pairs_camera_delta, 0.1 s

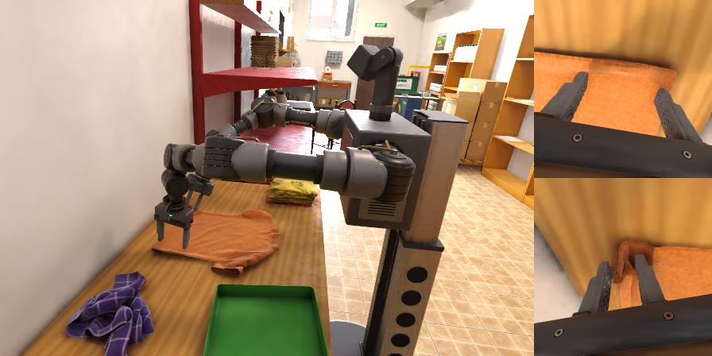R -308 114 1296, -39 90 17, 92 39 8, 29. L -304 202 1030, -14 92 37, -95 -24 22, 79. Base. Camera 1414, 4 -93 -36

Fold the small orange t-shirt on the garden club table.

R: position x=+2 y=-11 z=-4 rotation rx=+3.1 ry=-5.7 rz=-1.5 grip=+7 | L: position x=-3 y=-6 z=-5 rotation rx=-0.7 ry=+8.6 rz=+5.0 grip=-4 | base forward=+0 left=+0 turn_left=+0.0
